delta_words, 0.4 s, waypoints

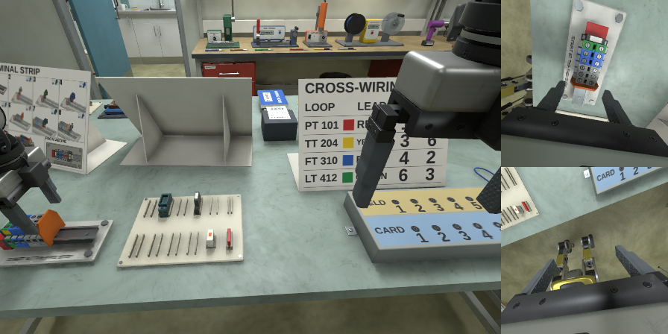R 168 160 169, 0 100 0, 100 0 -6, 110. L -417 367 338, 0 100 1, -6 -1 100, 70. Base. Camera 468, 0 60 80, 100 0 0

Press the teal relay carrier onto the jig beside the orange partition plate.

R right 0 L right 71 up 4 away 15 tipaway 0 open 4 B500500500
